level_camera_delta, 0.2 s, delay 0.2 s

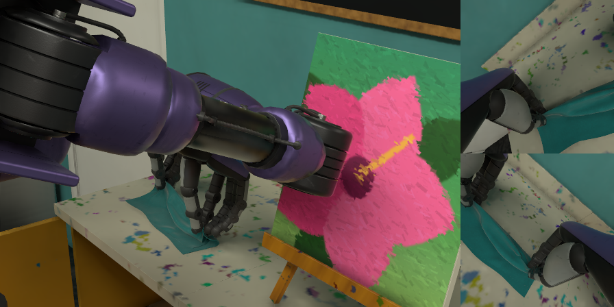R -78 773 1584, -16 98 -12, 79 20 58, 0, tips 26 69 218, 38 91 221, 7 89 219, -22 88 213, -48 92 191. L -184 774 1840, -16 98 -12, -79 -20 -57, 0, tips 26 -68 218, 37 -91 221, 7 -87 219, -22 -88 213, -48 -91 191. Camera 824, -1 36 93, 100 2 0

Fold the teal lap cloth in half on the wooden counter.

R502503502501500500500t501515495i498488496m501497498r500501500l500501500 L502503502501499499500t502484495i499511497m500503498
